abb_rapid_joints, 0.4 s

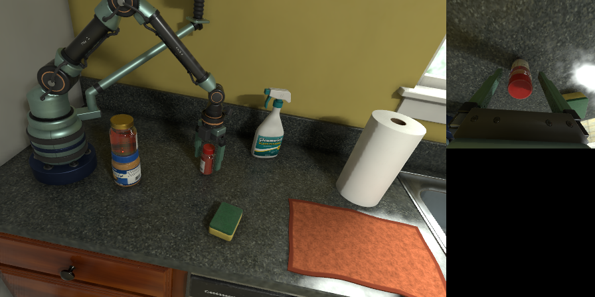R joints -58 37 100 44 136, 230 372 53, 0 -1 -100, 98 22 0, 80. Camera 764 -53 583, -61 55 -57, 60 79 13
MoveAbsJ [-58.3,36.7,99.7,44.0,135.7], vmax, fine, tool0;
g_MoveTo 79.6;

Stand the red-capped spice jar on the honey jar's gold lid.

MoveAbsJ [-58.6,36.7,99.5,44.1,135.9], vmax, fine, tool0;
g_MoveTo 74.6;
